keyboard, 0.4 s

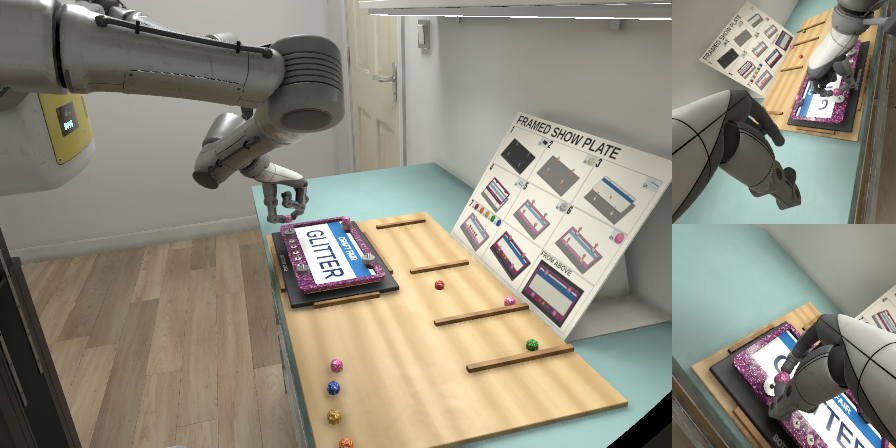R -133 423 1038, 1 100 0, 85 -1 53, 3, tips 18 37 122, 19 66 123, 7 48 68, -11 46 61. L -196 289 1235, 0 100 0, -84 0 54, 18, tips 16 -27 122, 17 -75 124, 7 -47 80, -11 -43 72. Base. Camera 500, -3 39 92, 100 7 0

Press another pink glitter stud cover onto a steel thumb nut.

R> f2 x3 L> x1
